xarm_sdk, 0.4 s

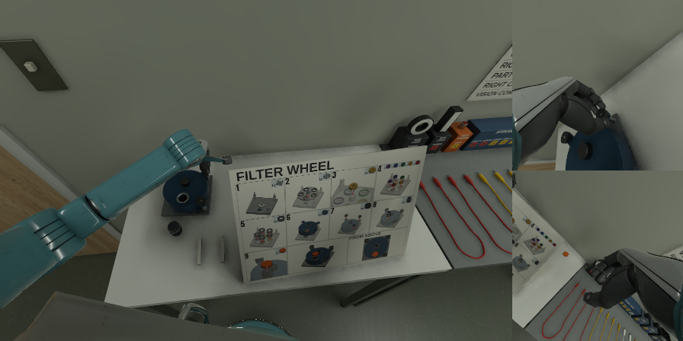R 467 -438 343, 0 0 -100, 92 39 0, 34, tips 15 22 125, 24 72 125, 6 71 125. L 525 244 68, 0 0 -100, -93 -36 0, 17, tips 16 -31 124, 24 -62 125, 6 -62 125. Base. Head 10 52. Camera 121 14 620, 60 11 -79, 18 -98 0
right.set_servo_cartesian([467.4, -438.2, 343.3, 179.8, -0.1, 112.7])
right.set_gripper_position(305)
right.move_thumb(15.2, 22.0, 124.6)
right.move_index(24.2, 71.7, 125.5)
right.move_middle(6.1, 71.2, 125.2)
left.set_servo_cartesian([525.1, 244.0, 67.9, -179.9, -0.1, -68.9])
left.set_gripper_position(147)
left.move_thumb(15.7, -30.6, 123.9)
left.move_index(24.0, -62.3, 125.3)
left.move_middle(5.7, -62.1, 124.9)
base.move(0.0, 0.0, 0.0)
head.move(10.3, 52.1)

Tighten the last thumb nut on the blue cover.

right.set_servo_cartesian([467.5, -438.3, 343.1, 179.8, -0.1, 112.7])
right.move_thumb(15.4, 22.1, 124.3)
right.move_index(23.8, 71.6, 125.2)
right.move_middle(6.2, 71.0, 125.2)
left.set_servo_cartesian([525.0, 245.0, 67.0, -180.2, 0.4, -51.1])
left.set_gripper_position(182)
left.move_thumb(15.8, -27.5, 124.2)
left.move_index(24.5, -64.9, 125.2)
left.move_middle(5.8, -64.4, 125.2)
base.move(0.1, -0.2, 0.0)
